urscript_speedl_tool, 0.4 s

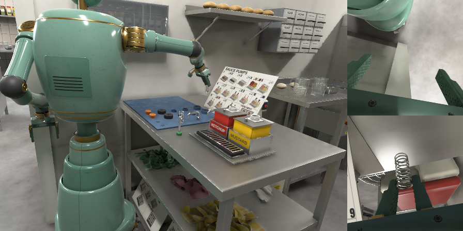R 253 298 1624, 48 84 27, -49 0 87, 24. L -679 560 1183, -2 100 1, -86 -1 -51, 110. Base. Camera 1271, 2 32 95, 100 -5 0

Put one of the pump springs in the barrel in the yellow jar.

speedl(in_tool([-0.027, -0.031, -0.203, -0.31, 0.02, -0.46]), a=5) # right
rq_move(255) # right
speedl(in_tool([0.000, 0.000, 0.000, 0.00, 0.00, 0.00]), a=5) # left
rq_move(0) # left
set_base([0.000, 0.000, 0.000])
